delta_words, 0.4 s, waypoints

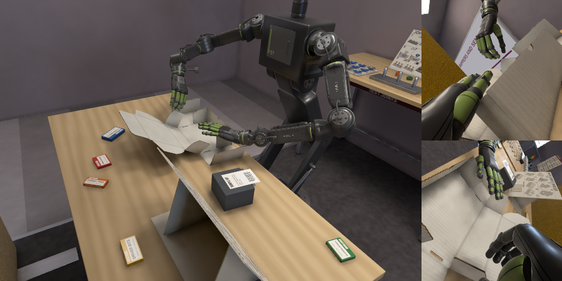R -141 607 1260, -31 94 -16, 43 -1 -90, 29, tips 15 25 124, 21 69 125, 4 69 125, -13 69 122, -27 71 109. L 41 704 1090, -60 78 19, 71 62 -34, 30, tips 56 -104 75, 27 -143 97, 4 -154 102, -18 -145 97, -36 -118 91. Base. Camera 729, 2 53 85, 100 -3 0

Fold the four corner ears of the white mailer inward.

R left 11 down 41 near 10 tipaway 0 close 10t501509499i500495500m500498500r500496500l500496500 L right 1 down 15 near 2 tipnear 1 tipleft 1 open 2t502501501i500500500m500500500r499499499l500500500 B500500500
